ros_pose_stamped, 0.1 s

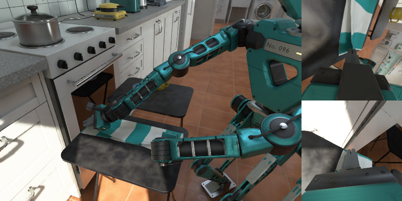R 720 -351 624, 60 -58 -56, -26 -80 55, 2. L 449 -85 620, -53 -55 -65, -46 -46 76, 2. Camera 756 357 1160, -37 -76 -53, -90 43 1
right_pose: {position: {x: 0.7204, y: -0.3506, z: 0.6240}, orientation: {x: 0.882, y: -0.020, z: 0.345, w: 0.319}}
right_gripper: {position: 0.0018}
left_pose: {position: {x: 0.4491, y: -0.0850, z: 0.6203}, orientation: {x: 0.841, y: -0.342, z: -0.155, w: 0.389}}
left_gripper: {position: 0.0017}

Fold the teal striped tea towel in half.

right_pose: {position: {x: 0.7260, y: -0.3482, z: 0.6211}, orientation: {x: 0.880, y: -0.005, z: 0.365, w: 0.304}}
right_gripper: {position: 0.0003}
left_pose: {position: {x: 0.4537, y: -0.0829, z: 0.6185}, orientation: {x: 0.848, y: -0.347, z: -0.150, w: 0.372}}
left_gripper: {position: 0.0000}
